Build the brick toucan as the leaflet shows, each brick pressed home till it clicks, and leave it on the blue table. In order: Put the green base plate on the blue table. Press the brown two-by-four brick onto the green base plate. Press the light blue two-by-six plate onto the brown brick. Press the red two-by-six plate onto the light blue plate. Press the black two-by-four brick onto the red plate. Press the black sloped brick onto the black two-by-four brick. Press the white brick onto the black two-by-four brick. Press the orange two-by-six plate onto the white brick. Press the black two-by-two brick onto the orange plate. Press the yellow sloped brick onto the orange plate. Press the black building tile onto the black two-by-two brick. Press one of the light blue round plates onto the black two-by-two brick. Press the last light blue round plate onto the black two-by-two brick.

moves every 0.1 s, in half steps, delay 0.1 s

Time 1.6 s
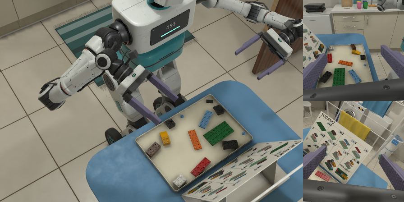C555 R521769428578535447454474415128e415798461 L604795500419529449444488582128e631811595

hold
R500496500 L500496500
R500484500e500484500 L500484500e500484500
R500466500e500468500 L500466500e500466500
R500454500e498452499 L500454500e500456500
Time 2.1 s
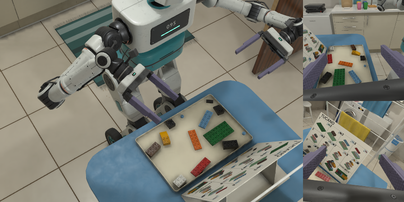C555 R521765428578535447454474415128e414794461 L604791500419529449444488582128e631807595

R500450500e496444500 L500450500e501456498
R500452500e497450501 L500454500e501456498
R500454500e500454500 L500454500e500456500
R500458500e502460501 L500458500e500458500
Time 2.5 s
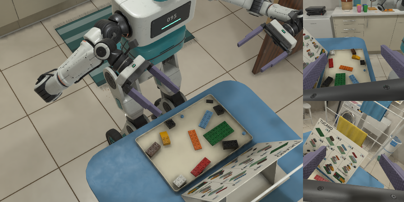C555 R521756428577535447454474415128e414785461 L603781500419529449444488582128e631800594

R500460500e500460500 L500460500e500458500
R502462501e502464501 L500462500e499460502
R502470501e506476501 L500470500e498462504
R500486500e506490501 L500486500
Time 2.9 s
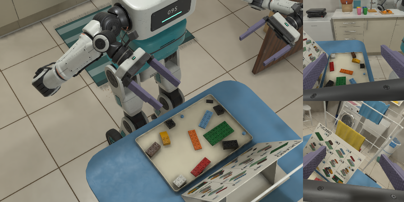C555 R521747428578535447454474415128e414776461 L604772500419529449444488582128e631790594

hold
hold
hold
hold
hold
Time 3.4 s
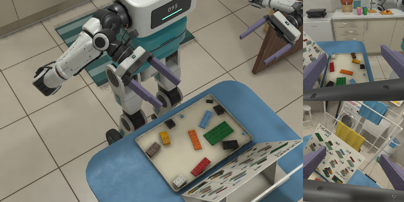C555 R521746428578535447454474415128e415775461 L603772500419529449444488582128e631788595

B496500500
B488500500
B478500500
B468500500
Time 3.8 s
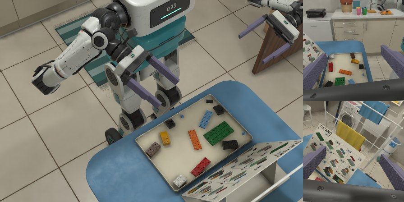C555 R518746431577535448454474415128e412774465 L601772503419529449444487582128e628788599

B460500500
B452500499
B446500499
B440500500
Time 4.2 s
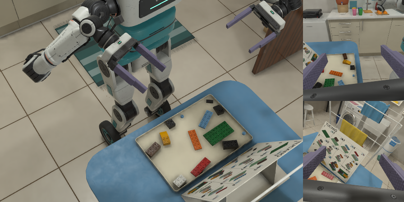C555 R505746447577535447454474415128e399774481 L588772519419529449444487582128e615788614

B436500500
B434500500
B433500499
B433500499
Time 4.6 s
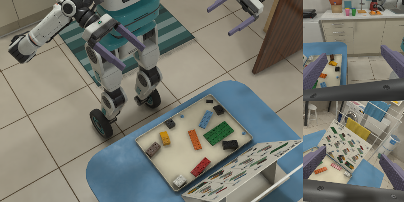C555 R490746468577535447454474415128e386775498 L572772540419529449444488582128e602788632

B435500499
B438500500
B443500500
B449500500
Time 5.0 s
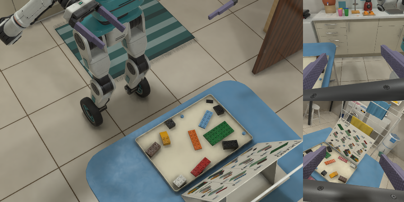C555 R472746490577535447454474415128e368775521 L555771562419529449444488582128e584788654

B456500500
B464500500
B473500500
B482500500
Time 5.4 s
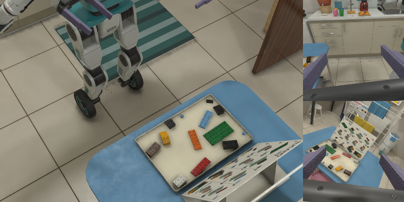C555 R461746505577535447454474415128e355775537 L543771577419529449444488582128e572788670

hold
B503500496
B513500490
B523500482
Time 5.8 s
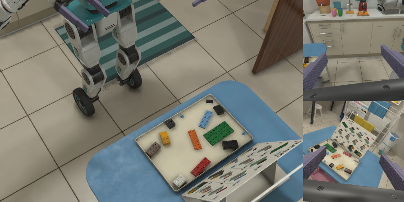C555 R458746506577535446453474416128e352775541 L542771577418529450445488582128e570787673

B534499474
B543499467
R500502496 B550498461
L499500497 B556498456
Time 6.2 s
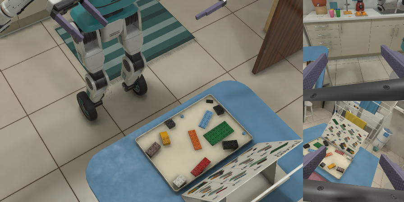C555 R456746492572535440446474420128e353774536 L545772556414529457452488587128e580787652

B561497452
L499500497 B564497450
B566497449
B566497449
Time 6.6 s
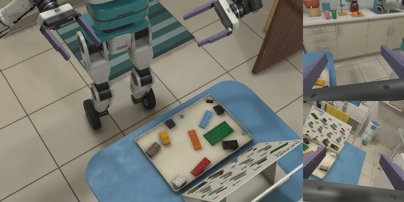C555 R448746469562535430435474429128e353775528 L546772518409529470466488593128e594787610

B563497450
R497500501 B559497453
B554498458
R499500502 B547498464
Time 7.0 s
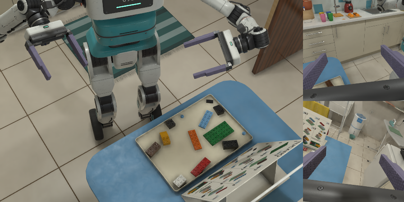C555 R437746447551535422425474439128e352775520 L541772481405529484480487597128e602787564

B539499470
R501498503 B530499476
B520500484
R501498503 L503498504 B509500493
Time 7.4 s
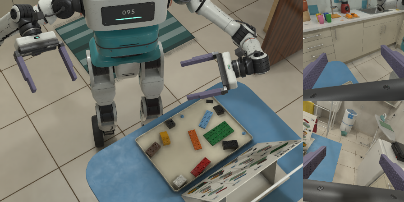C555 R429746435544535418420474446128e351775514 L536772460404529493489487599128e604787534

hold
hold
hold
L499502497
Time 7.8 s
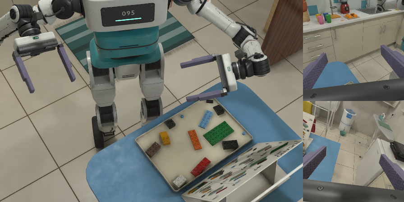C555 R429746435544535417420474446128e351775514 L536771460404529493489488599128e604787530

hold
hold
L508512502
L521530504501498498460
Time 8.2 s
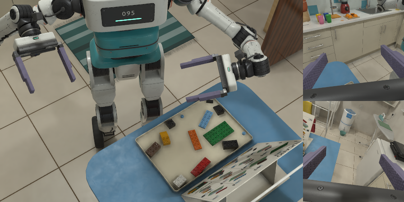C555 R429746434544535417420474446128e351775514 L536772459404529493489488599128e604787530

L536550505499494493460
L546566507498490490460
L552578508498486486500
L555584510500484482500
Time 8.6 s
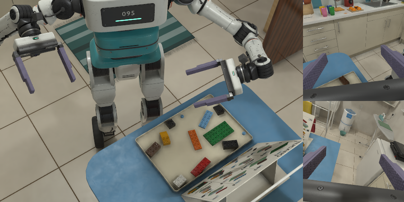C555 R429746434544535417420474446128e351775514 L544784460407534487482489598128e606789537

L558584509501484480500
L558584509501484480500
L558586509501484480500
L558586509501482480466
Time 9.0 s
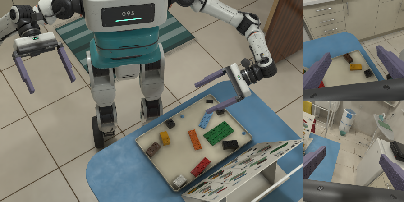C555 R429746434544535417420474446128e351775514 L557803462415546476469492595098e610787551

L556584508503482481500
L556584508505484482500
L556586508505484482500
L558586509505484482500
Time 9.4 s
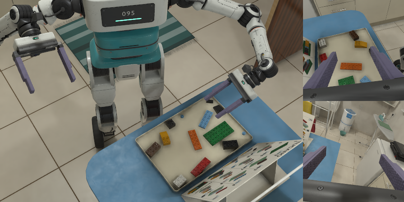C555 R429746434544535417420474446128e351775514 L569821464426558467456495590075e612784561

L558584509505484482500
L559584507505484480500
L555580507506486483500
L550574507505488487500
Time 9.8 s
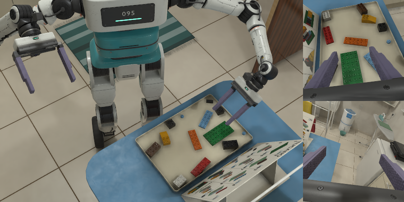C555 R429746434544535417420474446128e351775514 L582840466438568461446499584075e613783566

L538556506
L525538504502498496500
L513518502
hold
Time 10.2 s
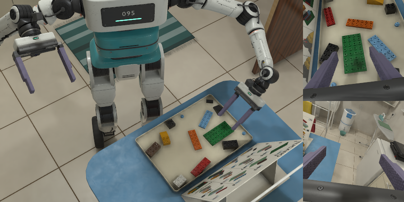C555 R429746434544535417420474446128e351775514 L590851467443572460442500582075e612786566

hold
hold
L500500500
L498504499
L494512495
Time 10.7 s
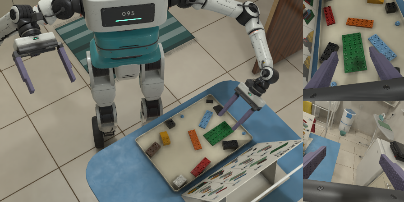C555 R429746434544535417420474446128e351775514 L590851467443572460442500582075e612786566

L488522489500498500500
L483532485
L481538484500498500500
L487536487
